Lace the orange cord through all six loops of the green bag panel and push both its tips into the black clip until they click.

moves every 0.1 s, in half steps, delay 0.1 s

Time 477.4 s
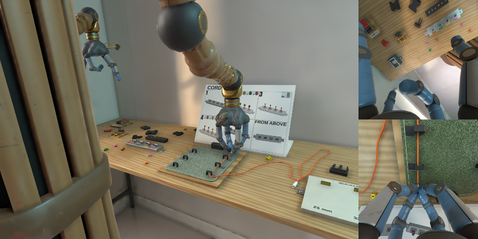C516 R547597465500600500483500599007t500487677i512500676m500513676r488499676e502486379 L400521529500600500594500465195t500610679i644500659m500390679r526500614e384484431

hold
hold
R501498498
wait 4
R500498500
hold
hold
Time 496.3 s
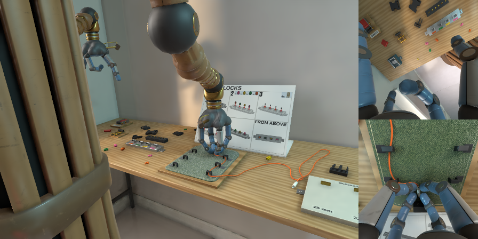C516 R530598467500600500483500598020t500481679i519500679m499521680r481499679e497487376 L400521529500600500594500465195t500610679i644500659m500390679r526500614e384484431

R498500495m501500500
hold
Rm501499499
hold
Rm501498499
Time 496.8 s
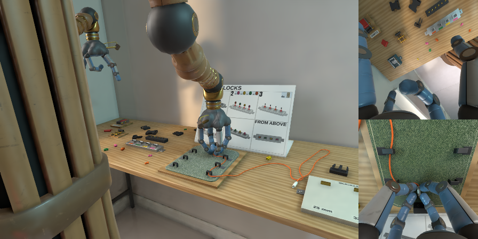C516 R529598466500600500483500598020t500481679i519500679m500521679r481499679e497487375 L400521529500600500594500465195t500610679i644500659m500390679r526500614e384484431

hold
hold
Ri501500500
hold
Rt500499500
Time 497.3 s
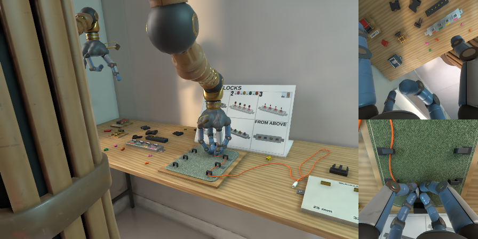C516 R529598466500600500483500598019t500481679i519500678m500519679r481499679e497487375 L400521529500600500594500465195t500610679i644500659m500390679r526500614e384484431

hold
hold
hold
Rt500501500i499500500m500499500r502501500
Rt500504500i496500500m500496500r504501500
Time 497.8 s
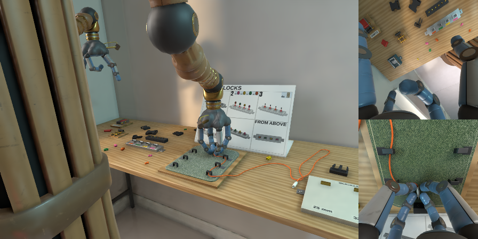C516 R529599466500600500483500598019t500481679i519500679m500519679r481499679e497487375 L400521529500600500594500465195t500610679i644500659m500390679r526500614e384484431

Rm500496500
Rt500502499i497500498m500497498r503500498
Rt500505498i493500496m500492496r508500496
Rt500505497i493500496m500492496r508500496
Rt500505498i493500497m500493497r508500497
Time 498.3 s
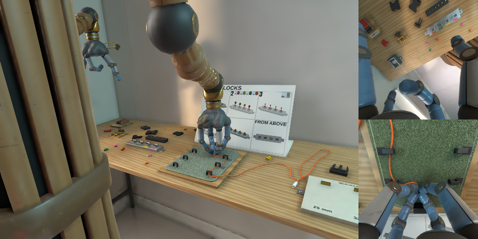C516 R529599466500600500483500598007t500486677i513500676m501513677r487500677e497487375 L400521529500600500594500465195t500610679i644500659m500390679r526500614e384484431

Rm499494497r507500497
Rt500504498i493500497m499493496r508500496
Ri493500496m499492495r508500495
hold
hold
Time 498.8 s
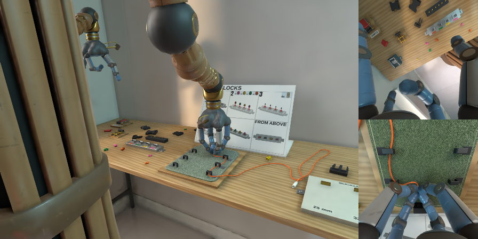C516 R529598466500600500483500598005t500487677i512499676m501512677r489499677e497487375 L400521529500600500594500465195t500610679i644500659m500390679r526500614e384484431

Rm499492496
hold
hold
hold
Ri494501497m499493496
Rt500500499i499501499m499498498r502501498
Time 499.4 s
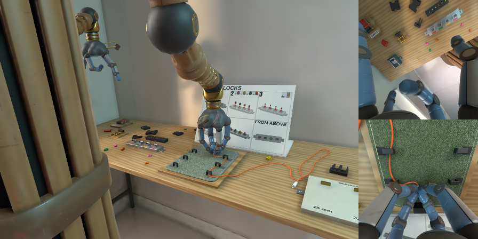C516 R529598466500600500483500598005t500487677i511499676m501512677r489499677e497487375 L400521529500600500594500465195t500610679i644500659m500390679r526500614e384484431

Rt500495501i505501502m499505501r495501501
Rt500493502i508501503m499508502r492501502
Rr492501503
Rr495500502
Rm500502501
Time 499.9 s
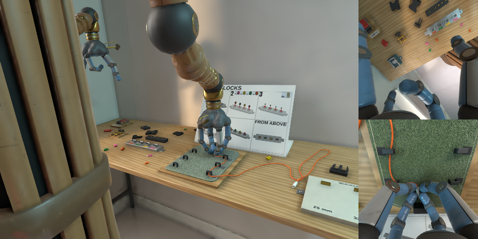C516 R529599466500600500483500598019t500481679i518500679m500519678r481500679e497487375 L400521529500600500594500465195t500610679i644500659m500390679r526500614e384484431

Rr499500500
hold
hold
hold
hold
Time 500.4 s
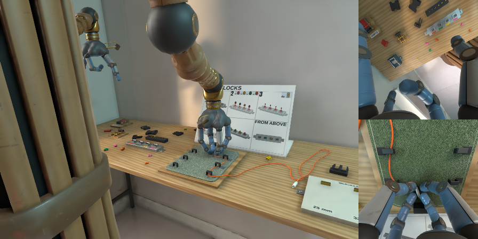C516 R529599466500600500483500598020t500480679i519500679m500520679r480500679e497487375 L400521529500600500594500465195t500610679i644500659m500390679r526500614e384484431

hold
hold
hold
hold
R501496498
